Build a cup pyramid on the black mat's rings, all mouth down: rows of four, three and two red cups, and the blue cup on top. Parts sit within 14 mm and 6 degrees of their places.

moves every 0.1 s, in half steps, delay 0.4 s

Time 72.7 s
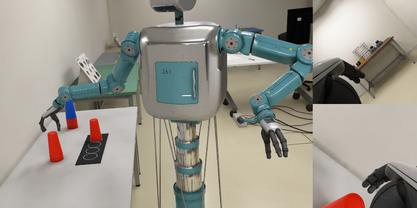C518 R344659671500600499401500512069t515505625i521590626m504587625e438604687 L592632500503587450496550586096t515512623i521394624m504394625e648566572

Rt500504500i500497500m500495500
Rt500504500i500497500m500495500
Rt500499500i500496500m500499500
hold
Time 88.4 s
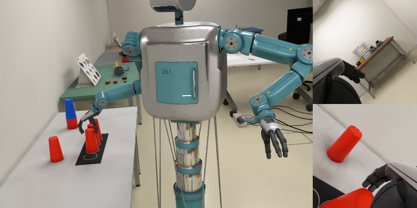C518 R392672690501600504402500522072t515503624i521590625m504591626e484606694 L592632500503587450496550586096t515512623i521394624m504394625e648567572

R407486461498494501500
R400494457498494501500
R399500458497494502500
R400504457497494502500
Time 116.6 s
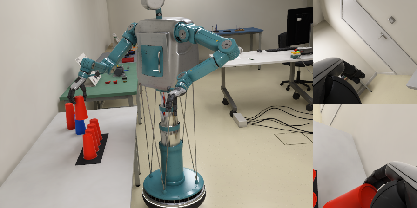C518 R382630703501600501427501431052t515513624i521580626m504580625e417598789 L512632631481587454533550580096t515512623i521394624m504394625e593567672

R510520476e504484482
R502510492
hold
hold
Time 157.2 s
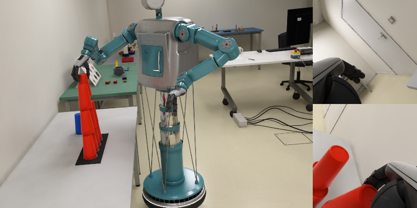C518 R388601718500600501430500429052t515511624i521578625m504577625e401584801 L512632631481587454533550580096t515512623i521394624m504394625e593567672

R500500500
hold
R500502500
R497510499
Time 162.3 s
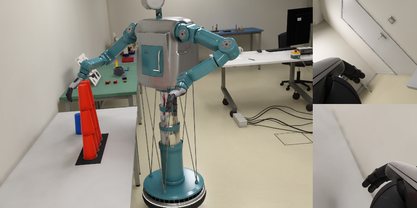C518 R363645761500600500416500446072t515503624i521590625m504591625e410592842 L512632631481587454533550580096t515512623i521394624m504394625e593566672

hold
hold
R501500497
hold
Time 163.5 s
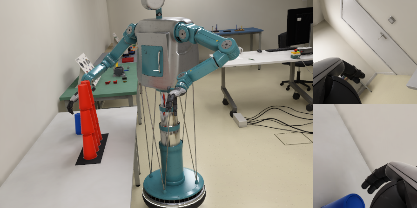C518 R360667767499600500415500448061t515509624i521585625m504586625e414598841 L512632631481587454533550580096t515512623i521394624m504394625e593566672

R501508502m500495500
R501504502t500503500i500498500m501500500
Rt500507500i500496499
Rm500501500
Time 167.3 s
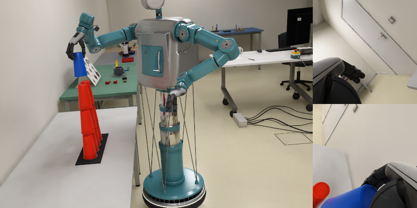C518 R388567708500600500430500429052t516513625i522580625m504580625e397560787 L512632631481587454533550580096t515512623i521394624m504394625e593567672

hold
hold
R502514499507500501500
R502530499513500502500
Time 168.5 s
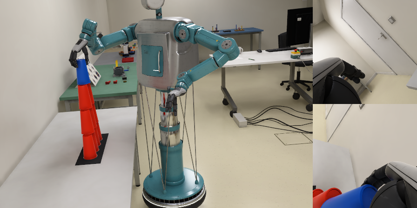C518 R392576701499600506430503428052t516513625i522580625m504580625e402562779 L512632631481587454533550580096t515512623i521394624m504394625e593566672

Rt500499500i500499500m500499500
Ri500501500m500501500
Rt500498500i500502500m500502500
Rt500498500i500503500m500503500
Rt500497500i500503500m500504500
Rt500492500i500508500m500509500
Rt500493500i500508500
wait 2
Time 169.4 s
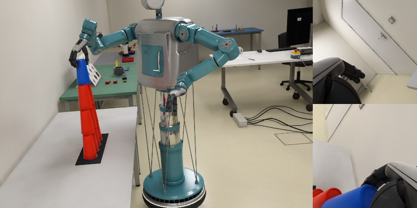C518 R392576701499600506431504428056t516511625i522582625m504582625e402562779 L512632631481587454533550580096t515512623i521394624m504394625e593566672

R500492500
R500476500i499500500
R500454500
R501434502
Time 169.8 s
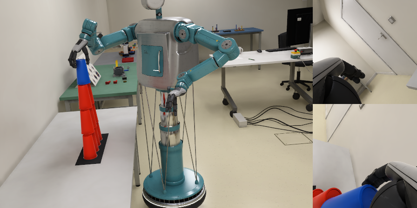C518 R392576701499600506430504428071t516504625i522590625m504590625e402562779 L512632631481587454533550580096t515512623i521394624m504394625e593566672

R510430506e499448489
R524438514e494450501
R543456528e486456517
R566470543e482460529
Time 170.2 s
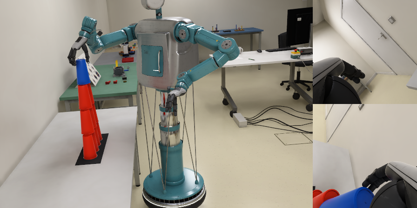C518 R392571701499600506431504428072t516503625i521590625m504590625e402559778 L512632631481587454533550580096t515512623i521394624m504394625e593566672

R581486553e479460537
R588496558e483458535
R587502557e486452536
R582504552e493446529 Le500500500
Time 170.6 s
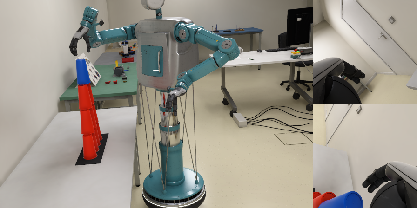C518 R397558704499600505431503428072t516503625i521590625m504590625e400549778 L512632631481587454533550580096t515512623i521394624m504394625e593566672

R568504544e496448525
R548504533e499458519
R529500518e501470511
hold
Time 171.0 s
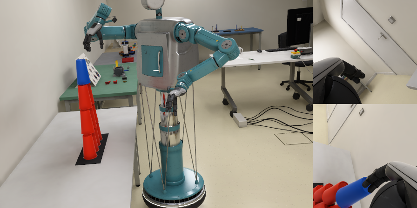C518 R414557715498600505431503428072t516503625i521590625m504590625e397540785 L512632631481587454533550580096t515512623i521394624m504394625e593566672

hold
hold
hold
hold
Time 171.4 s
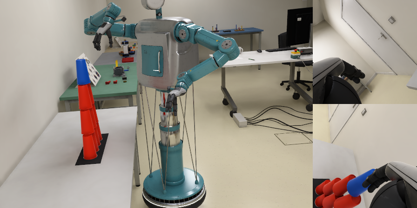C518 R425557722499600505430503428072t516503625i521590625m504590625e396531789 L512632631481587454533550580096t515512623i521394624m504394625e593566672

hold
hold
hold
hold
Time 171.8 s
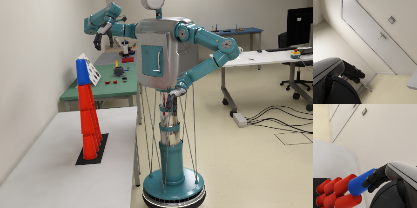C518 R426557722499600506430503428072t516503625i521590625m504590625e396531789 L512632631481587454533550580096t515512623i521394624m504394625e593567672

hold
hold
hold
hold
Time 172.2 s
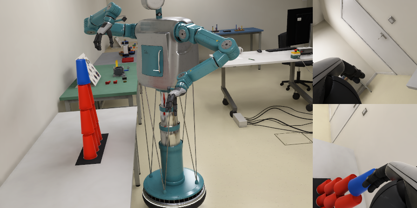C518 R426557722499600506431504428072t516503625i521590625m504590625e396531789 L512632631481587454533550580096t515512623i521394624m504394625e593567672

hold
hold
hold
hold
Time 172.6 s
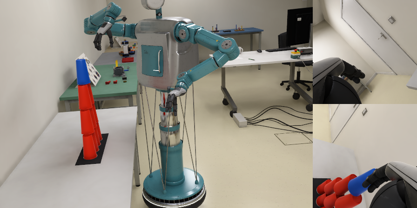C518 R426557722499600506431504428072t516503625i521590625m504590625e396531789 L512632631481587454533550580096t515512623i521394624m504394625e593567672

done
